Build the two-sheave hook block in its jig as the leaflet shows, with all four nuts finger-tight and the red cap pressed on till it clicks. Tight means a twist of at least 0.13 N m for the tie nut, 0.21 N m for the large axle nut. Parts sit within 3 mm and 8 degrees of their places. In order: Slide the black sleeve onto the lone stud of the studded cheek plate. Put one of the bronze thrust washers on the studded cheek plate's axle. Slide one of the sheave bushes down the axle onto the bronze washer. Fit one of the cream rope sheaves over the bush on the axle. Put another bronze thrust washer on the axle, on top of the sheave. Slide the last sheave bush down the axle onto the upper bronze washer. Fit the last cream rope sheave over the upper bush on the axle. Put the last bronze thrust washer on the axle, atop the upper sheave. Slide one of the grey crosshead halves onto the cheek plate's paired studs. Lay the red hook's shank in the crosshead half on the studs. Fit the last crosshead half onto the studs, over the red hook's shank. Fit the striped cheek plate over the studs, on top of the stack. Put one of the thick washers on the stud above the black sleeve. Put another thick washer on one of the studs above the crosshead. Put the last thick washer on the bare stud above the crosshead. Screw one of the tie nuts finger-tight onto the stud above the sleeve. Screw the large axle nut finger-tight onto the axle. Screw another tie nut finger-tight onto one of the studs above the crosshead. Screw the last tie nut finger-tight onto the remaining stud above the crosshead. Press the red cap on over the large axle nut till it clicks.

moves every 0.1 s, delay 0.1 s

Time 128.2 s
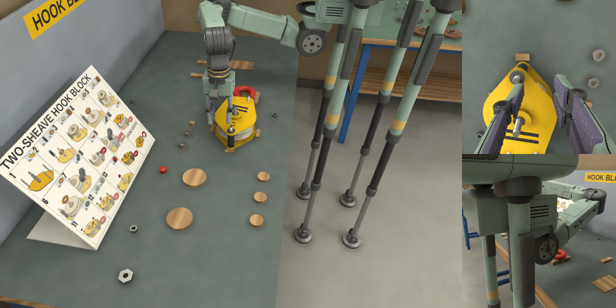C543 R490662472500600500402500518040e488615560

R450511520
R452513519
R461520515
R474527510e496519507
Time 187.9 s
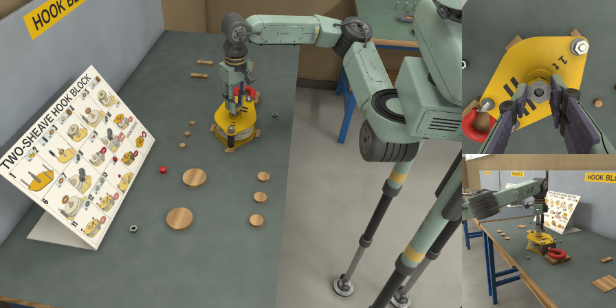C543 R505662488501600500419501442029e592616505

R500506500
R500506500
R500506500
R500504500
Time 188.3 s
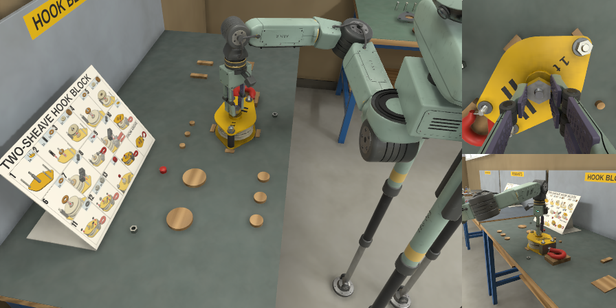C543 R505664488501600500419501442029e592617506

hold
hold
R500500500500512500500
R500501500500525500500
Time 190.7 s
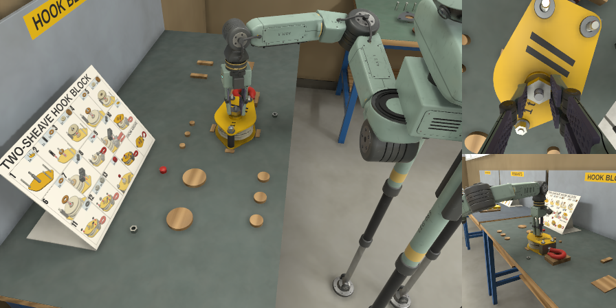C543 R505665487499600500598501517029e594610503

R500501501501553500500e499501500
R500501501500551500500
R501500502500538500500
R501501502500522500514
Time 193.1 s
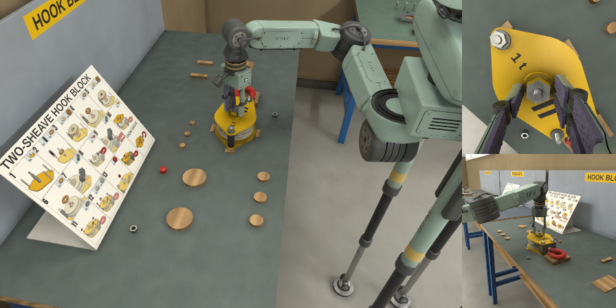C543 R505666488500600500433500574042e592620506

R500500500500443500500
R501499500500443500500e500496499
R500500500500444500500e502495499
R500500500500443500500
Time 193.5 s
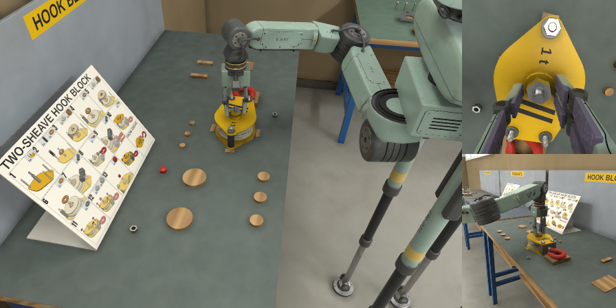C543 R505666488500600500400500490042e592620507

R500500500500443500500e499501500
R500501500500446500483e501496499
R500500500501458500500
R500500500500470500500
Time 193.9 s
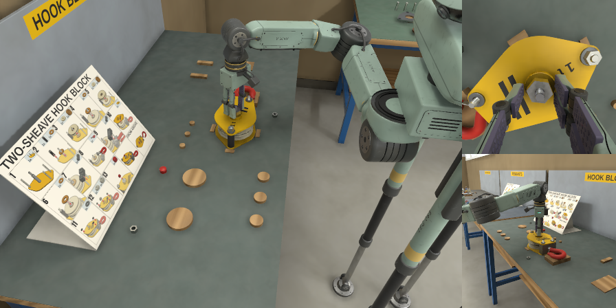C543 R505666488500600500439500421041e592619506

R500500500500485500500
R500500501500495500500
hold
hold
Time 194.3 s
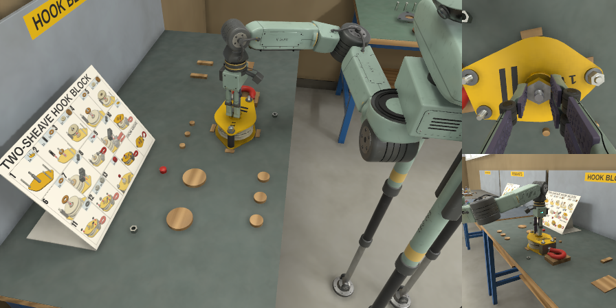C543 R505666488500600500464500407030e592621507

R501500501500501500493
R501500501500500500504
hold
hold
R500500501500512500500
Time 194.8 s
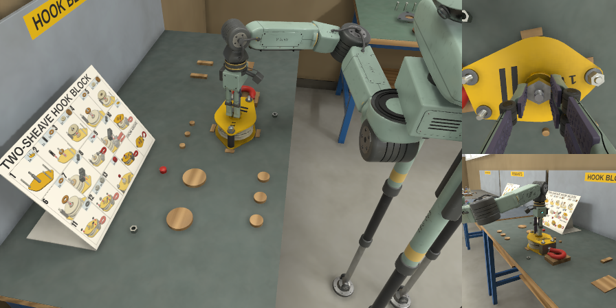C543 R505666488500600500464500407030e592621507

R500500501500526499500
R501500501500540500500
R501500501500551500500
R501500501500556500500e504482495
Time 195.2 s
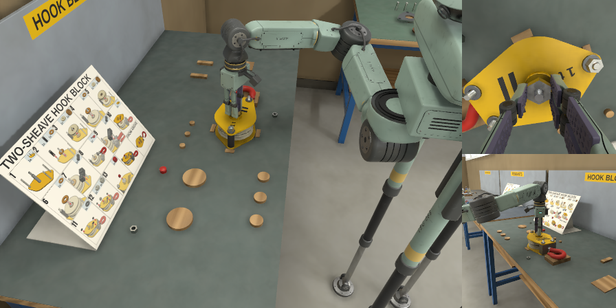C543 R505666488500600500435500424030e592619506

R500500500500556499500
R500500500500557499500
R500500500500556500500
R500500500501556500500e501497499
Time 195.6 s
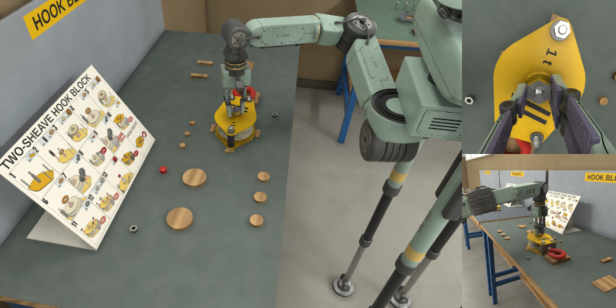C543 R505666488500600499400500496030e593611504

R500500501500557500500
R500500500500555500500e500503501
R500500500500555500500
R500500500500557500500e500502501
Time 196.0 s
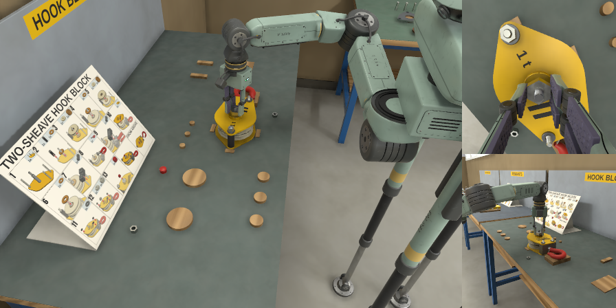C543 R505666488500600499428500570030e594610504

R500500501500556500500e500503501
R500500501500556500500
R500500501500556500500e500498499
R500500501500555500500e500500500
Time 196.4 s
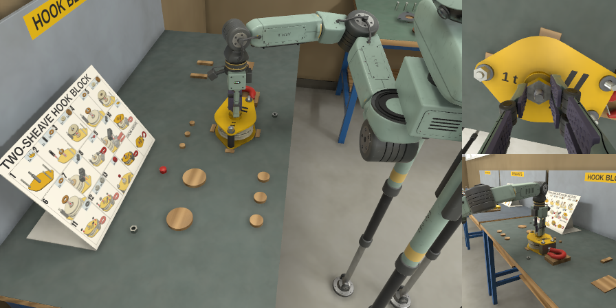C543 R505666488500600499503501600030e594609503

R500500501500555500500e499502501
R500500501500557500500e499501500
R500500501500557500500e500498499
R500500501500557500500e499501500
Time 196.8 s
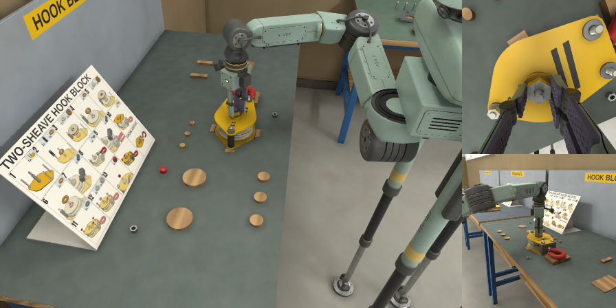C543 R505666487499600500574501567030e594610504

R500500501500556500500e499498499
R500500501500556500500e499502501
R500500501500557500500e499499500
R500500501500556500500
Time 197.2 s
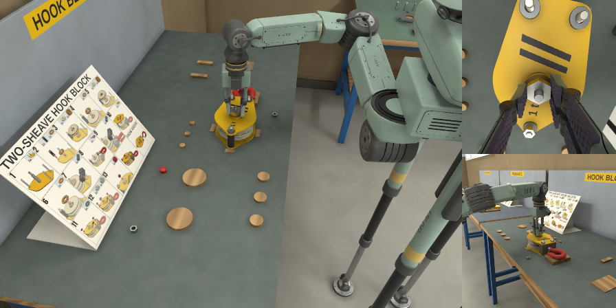C543 R505666487499600500599501490030e594610504

R500500501500553500500e499498499
R500500501500539500500e499506502
R500500501500522500515
R500500501500505500512
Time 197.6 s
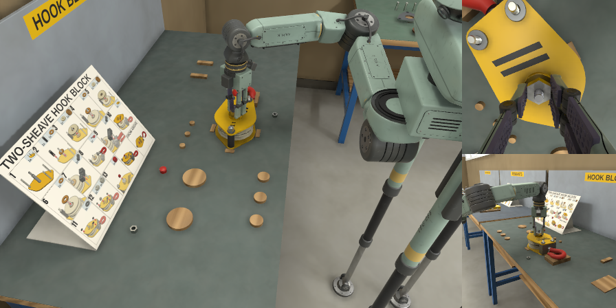C543 R505666487500600500568500427030e594610503

R500500501500490500500
R500500500500470500500
R500500500500453500500
R500500500500445500500
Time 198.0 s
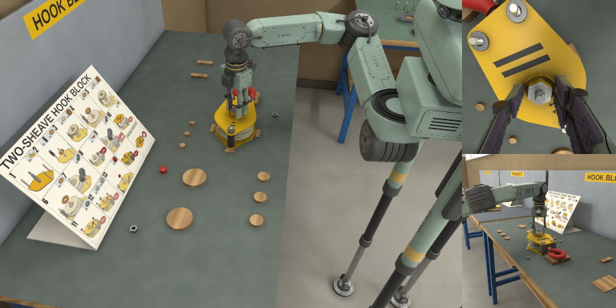C543 R505666488499600500577501436042e594611504

R500501500500442500500
R500500500501443500500e496518505
R500500499501443500500
R500500499500444500500
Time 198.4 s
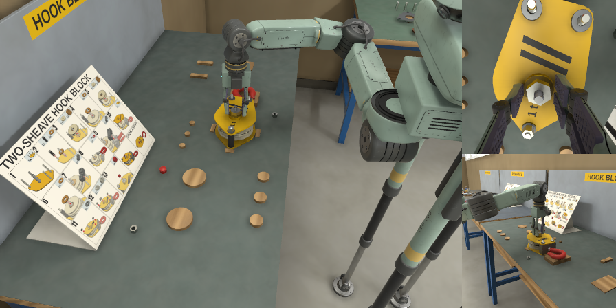C543 R505666488499600500599501513042e593618506

R500501500500443499500e500500500
R500500500500444500500
R500500500500443500500e500501500
R500500500500443500500e501496499
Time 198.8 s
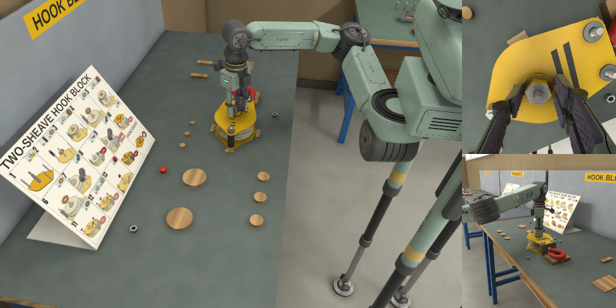C543 R505666488500600500558500582042e592621507

R500500500500444500500
R500499500500443500500e500503501
R500500500500442500500e500496499
R500500500500443500500
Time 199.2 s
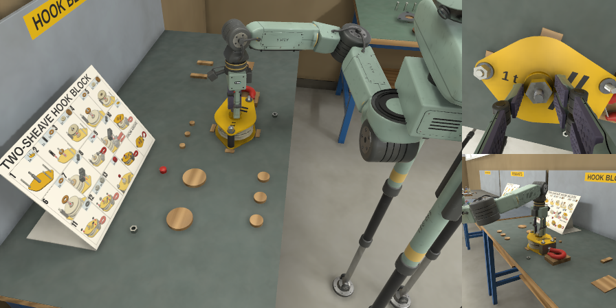C543 R505666488500600499479501598042e592621507

R500500500500444500500e500504501
R500501500500442500500e500496499
R500500500500443500500
R500499500500444500500e499504501
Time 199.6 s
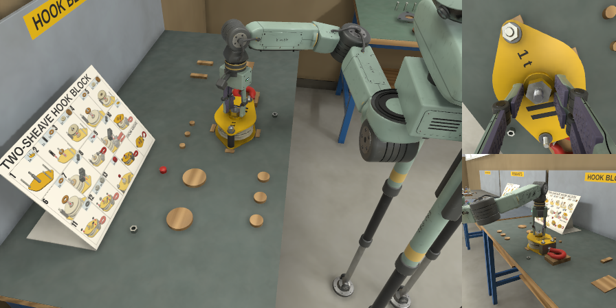C543 R505666488500600499413500549042e592620507

R500500500500444500500e500497499
R500500500500443500500
R500500500500444500500e499504501
R500501500500443500500e501495499
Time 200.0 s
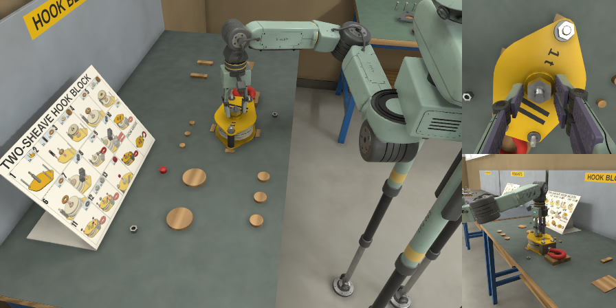C543 R505666488500600500405500470042e592620507

R500500500501446500483
R500499500500458500500
R500500500500471500500
R500500501500485500500
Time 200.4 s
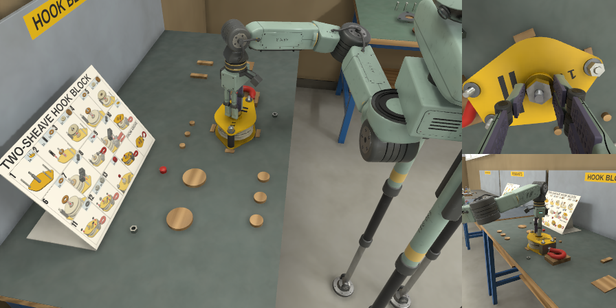C543 R505666488500600500452500412034e591621507

hold
hold
R501500501500512500500
R501500501500526500493
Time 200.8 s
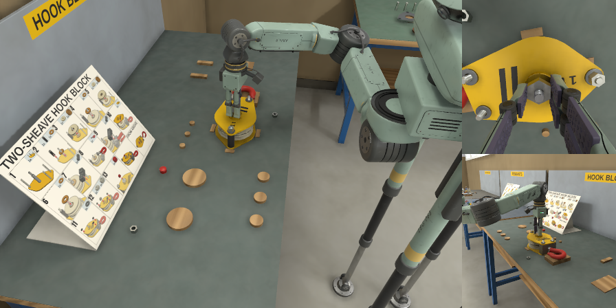C543 R505666488500600500464500407030e591622507

R501500501500540500504
R500500501500550500500
R500500500500556500500
R500500500500558500500
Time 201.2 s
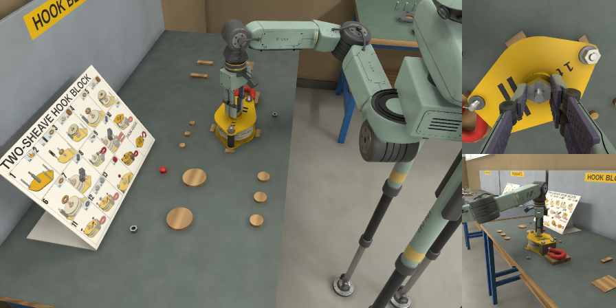C543 R505666488500600500423500437030e592619506

R500500500500557500500e504480494
R500500501500556500500
R500500501500555500500e502486495
R500500500500555500500e500497499
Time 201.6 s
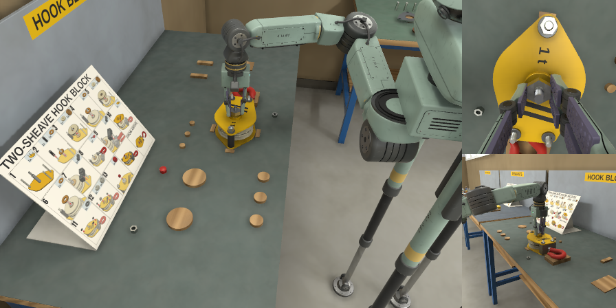C543 R505666488500600500401500516030e593611504

R500500500500556500500
R500500500500557500500e499503501
R500500500500556500500e499503501
R500500501500557500500e500498499
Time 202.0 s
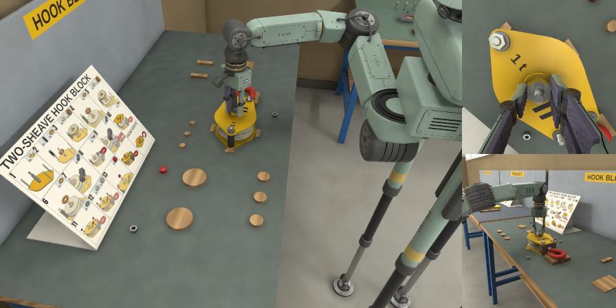C543 R505666488500600500443500582030e594610503

R500500501500557500500e500500500
R500500501500556500500
R500500501500557500500e499503501
R500500501500557500500
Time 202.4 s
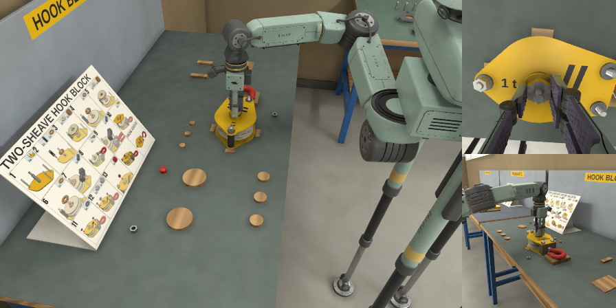C543 R505666487500600500522500598030e594609503

R500500501500557500500e500502501
R500500501500556500500e499503501
R500500501500556500500e500500500
R500500501500556500500e499501500
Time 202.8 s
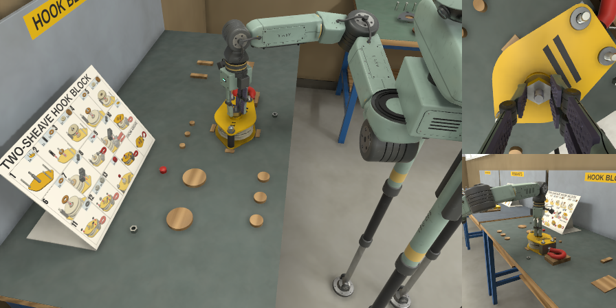C543 R505666487500600500587500550030e594610504

R500500501500557500500e500498499
R500500501500556500500e499503501
R500500501500556500500e499500500
R500500501500553500500
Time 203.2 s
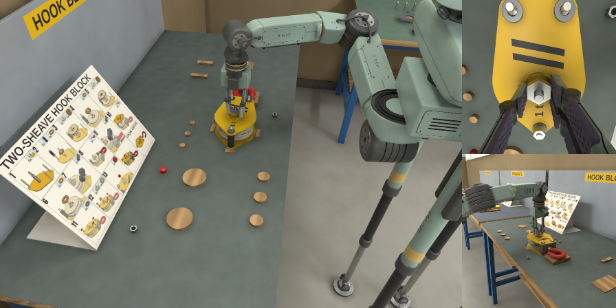C543 R505666487500600500595500470030e594610504

R500500501500540500500
R500500501500523500514
R500500501500505500512
R500500501500489500500
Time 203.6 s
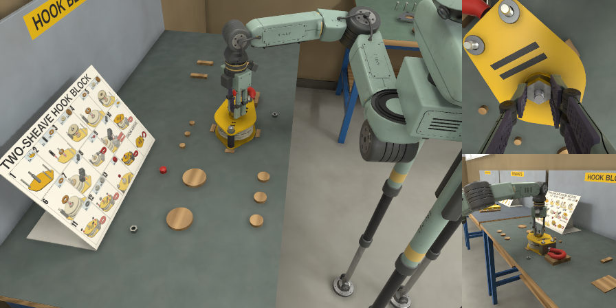C543 R505666487500600500564500423030e594607502

R500500500500469500500
R500500500500453500500
R500501500501445500500e497520507
R500501500501444500500
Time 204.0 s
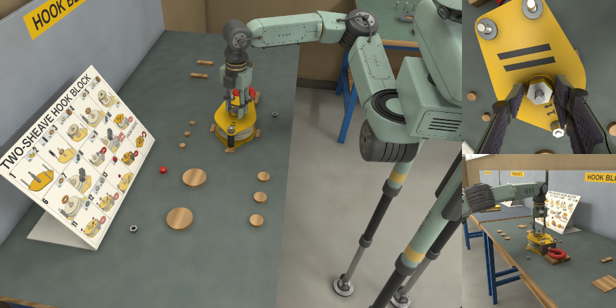C543 R505666488499600500589500454042e594610504

R500500499500443499500
R500500500500444499500
R500500500500442500500
R500500500500443500500
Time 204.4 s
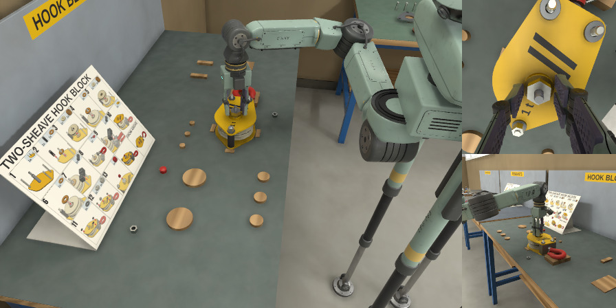C543 R505666488500600500594500534042e593618506

R500500500500444500500e501503501
R500500500500445500500
R500500500500444500500e499504501
R500500500500443500500e500496499
